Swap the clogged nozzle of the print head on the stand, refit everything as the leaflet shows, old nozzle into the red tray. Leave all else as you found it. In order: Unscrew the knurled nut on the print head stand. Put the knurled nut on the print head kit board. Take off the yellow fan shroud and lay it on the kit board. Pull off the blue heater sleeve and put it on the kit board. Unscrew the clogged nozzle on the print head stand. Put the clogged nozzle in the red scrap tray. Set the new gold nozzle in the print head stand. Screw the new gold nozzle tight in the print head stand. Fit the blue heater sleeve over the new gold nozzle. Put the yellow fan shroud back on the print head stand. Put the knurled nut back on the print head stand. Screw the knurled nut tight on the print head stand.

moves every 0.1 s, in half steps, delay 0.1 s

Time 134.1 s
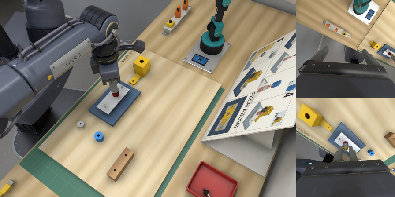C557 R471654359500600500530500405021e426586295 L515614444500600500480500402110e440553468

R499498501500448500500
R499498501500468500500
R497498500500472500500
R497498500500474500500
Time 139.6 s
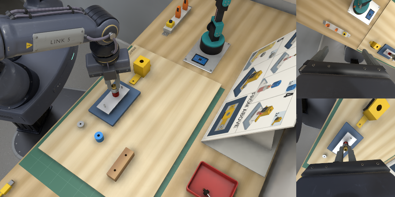C557 R471654359500600500600500507014e417563312 L515614444500600500480500402110e440553468

R499498499500608500500
R499498499500578500500
R499498501500552500500e500496506
R499498501500542500500
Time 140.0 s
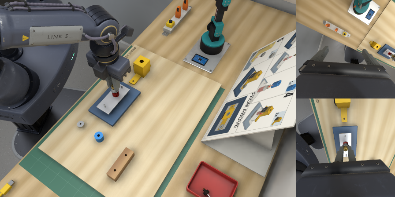C557 R471654359500600501585500447014e415560316 L515614444500600500481500402110e440553468

R497500500500538500500e496486521
R497500500500538500500e487468554
R497500500500534500500e484462571
R497498500500522500500
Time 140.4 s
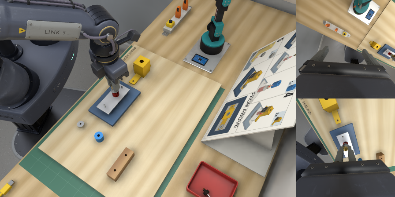C557 R471654359500600500563500423014e414556321 L515614444500600500481500402110e440553468

hold
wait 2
R497498500500500500523
hold
hold
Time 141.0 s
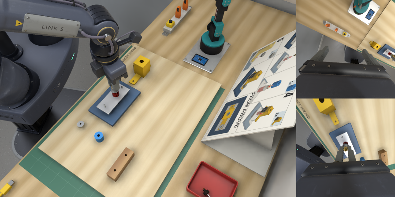C557 R471654359500600500559500419014e412553327 L515614444500600500480500402110e440553468

hold
hold
hold
R499496499
